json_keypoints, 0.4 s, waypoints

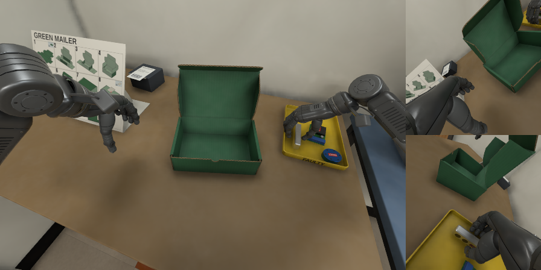R 594 -329 805, 1 1 -100, 33 94 1, 34, tips 15 22 125, 21 71 126, 4 71 126, -12 72 122, -28 74 109. L 473 196 943, 0 0 -100, -97 26 0, 83, tips 15 2 124, 21 -96 125, 4 -96 125, -12 -97 121, -28 -97 106. Base. Head 0 37. Camera 163 0 1262, 69 0 -73, 0 -100 0
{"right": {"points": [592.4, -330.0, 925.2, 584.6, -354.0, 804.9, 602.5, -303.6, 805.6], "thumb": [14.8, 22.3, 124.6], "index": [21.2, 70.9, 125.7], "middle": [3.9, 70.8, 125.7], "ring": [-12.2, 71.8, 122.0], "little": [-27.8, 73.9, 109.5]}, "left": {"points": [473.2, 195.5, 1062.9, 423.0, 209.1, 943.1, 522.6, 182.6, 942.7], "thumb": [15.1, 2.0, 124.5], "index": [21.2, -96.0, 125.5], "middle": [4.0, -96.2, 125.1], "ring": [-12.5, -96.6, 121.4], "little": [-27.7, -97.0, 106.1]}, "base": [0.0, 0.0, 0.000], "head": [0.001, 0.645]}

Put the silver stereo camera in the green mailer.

{"right": {"points": [593.0, -328.1, 921.4, 586.7, -345.7, 801.4, 599.2, -310.3, 801.4], "thumb": [14.9, 30.7, 124.6], "index": [21.2, 61.3, 125.7], "middle": [3.8, 62.9, 125.6], "ring": [-12.2, 62.2, 122.0], "little": [-27.8, 66.5, 109.5]}, "left": {"points": [473.6, 195.6, 1062.5, 423.2, 209.3, 942.8, 523.0, 182.7, 942.2], "thumb": [15.0, 1.9, 124.5], "index": [20.7, -95.4, 125.2], "middle": [4.0, -96.3, 124.8], "ring": [-12.5, -96.4, 121.4], "little": [-27.6, -97.8, 106.1]}}
